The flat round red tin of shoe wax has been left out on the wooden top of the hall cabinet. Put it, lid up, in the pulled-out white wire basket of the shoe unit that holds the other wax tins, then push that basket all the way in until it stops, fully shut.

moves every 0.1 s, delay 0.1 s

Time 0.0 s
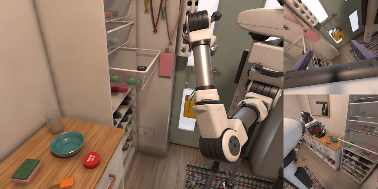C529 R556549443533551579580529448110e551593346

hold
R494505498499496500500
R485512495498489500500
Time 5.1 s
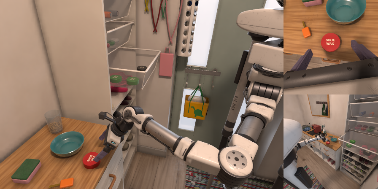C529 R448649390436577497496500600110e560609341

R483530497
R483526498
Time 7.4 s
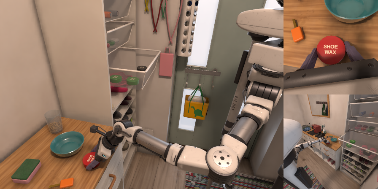C529 R440662389436577497495500600074e556614347

R508468508
R511461513
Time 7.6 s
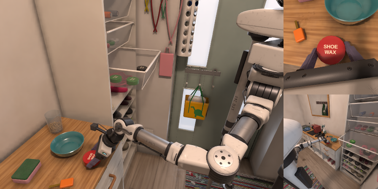C529 R441656390436577497495500600074e556611346

R514456519
R515454524
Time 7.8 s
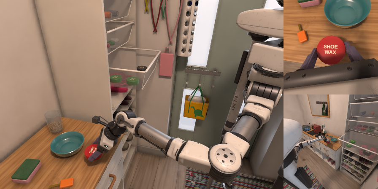C529 R444647393436577497495500600074e556607345

R515455528500502500500
R515457530500504500500
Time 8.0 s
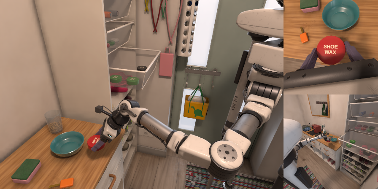C529 R447637399436577497496500600074e554603345

R515458532500505500500
R515458533500505500500
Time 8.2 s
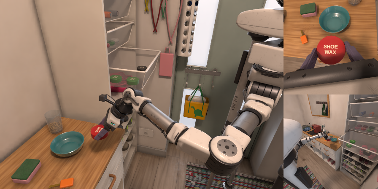C529 R450628405436577500499500600074e552598346

R515459533500504500500
R515460534500505500500
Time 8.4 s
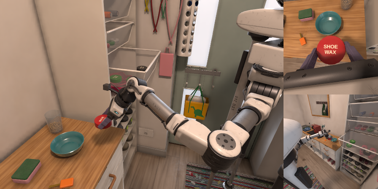C529 R453619413436576502503500600074e550594347

R515461535500505500500
R516461536500505500500
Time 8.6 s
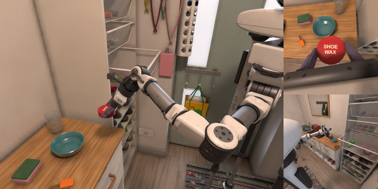C529 R457610420436576504506500600074e547589350

R516462537500505500500
R516462537500505500500
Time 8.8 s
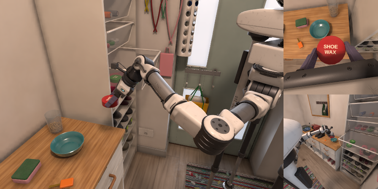C529 R459604426436576506509500600074e546586351

R516463537500504500500
R516465539500505500500
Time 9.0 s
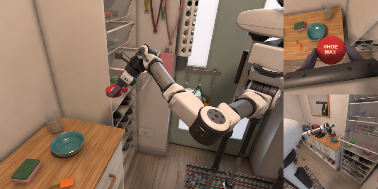C529 R464593436436576509513500599074e541578358

R517467540500505500500
R518468541500505500500
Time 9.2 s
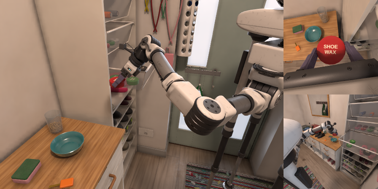C529 R467586444436576511517500599074e539573363

R519472544500505500500
R519476546500505500500
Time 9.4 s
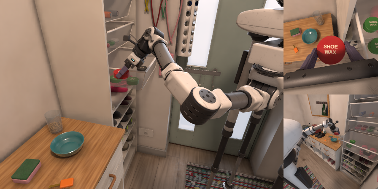C529 R470581451437576513520500598074e537571366

R520483548500505500500
R521488549500505500500
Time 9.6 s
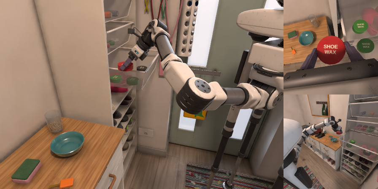C529 R476574464438577515524500597074e534564376

R521493550500505500500
R521498551500505500500
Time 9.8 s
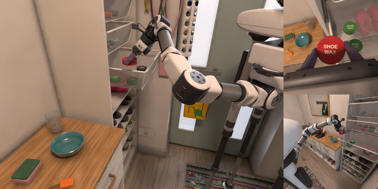C529 R480572474438577518528500596074e532561384

R521502551501505500500
R521503551501505500500e493498540
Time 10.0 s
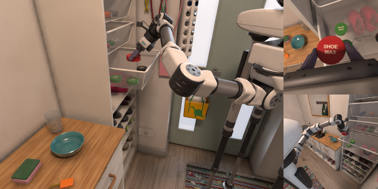C529 R485572486439577520531500595074e530560392

R521504551500505500500e494500542
R520505550500504500500
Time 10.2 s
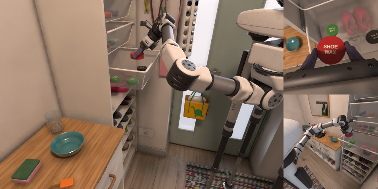C529 R488573494440577522534500594074e530560397

R518505545501503500500
R516504539501503500500
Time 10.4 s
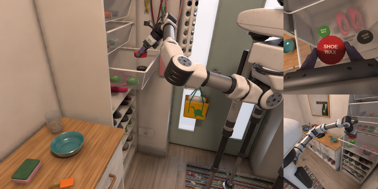C529 R494574507441577524537500593074e529559410

R513502530
R509502521
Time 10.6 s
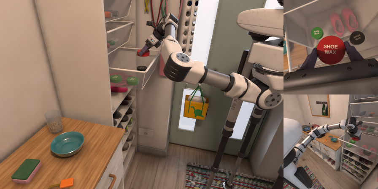C529 R497575515441577525539500592074e529559416

R505501511
hold
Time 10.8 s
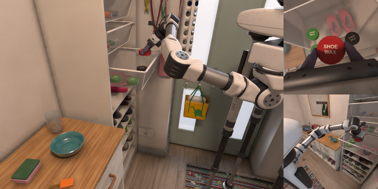C529 R499576519441577525539500592074e530558419

hold
hold
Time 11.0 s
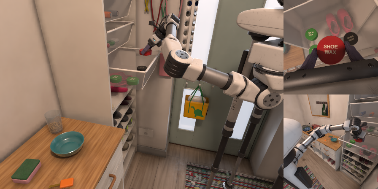C529 R499575519441577525539499592074e530558419

R493507503
R486516506
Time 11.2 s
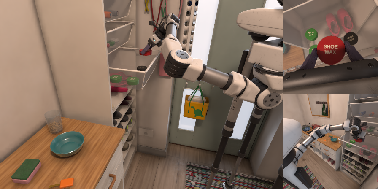C529 R498576520441577525539500592074e530559419

R479525509
R474529510
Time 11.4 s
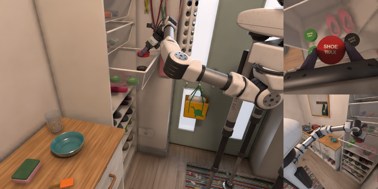C529 R493582521441577525539500592074e529562420

R472531511
R471532512500500501500
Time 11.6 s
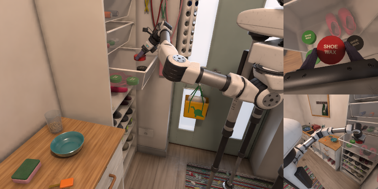C529 R487589524441577525539500592074e528565422

R470533512
R471533512
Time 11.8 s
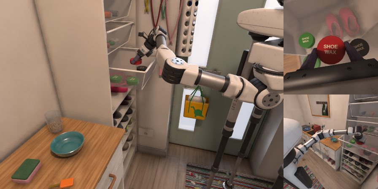C529 R481596526441577524538500592074e528569424

R472532512
R473530511
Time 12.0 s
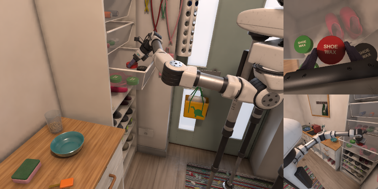C529 R475603529441577524539500592074e528573427

R478527509
R484523507
